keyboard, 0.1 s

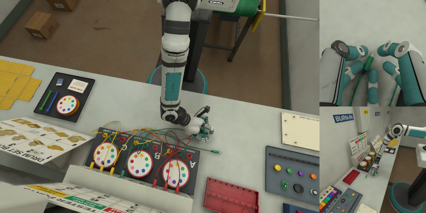R 175 793 198, 69 70 -18, -45 22 -87, 35, tips 0 -26 147, 25 -8 146, 16 21 147, -14 20 146, -23 -9 146. Base. Camera 819, -5 92 39, 100 6 0

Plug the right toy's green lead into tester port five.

> f2 x9 thumb 0 2 0 index -4 1 0 middle -1 -1 0 ring 1 -2 0 little 2 0 0
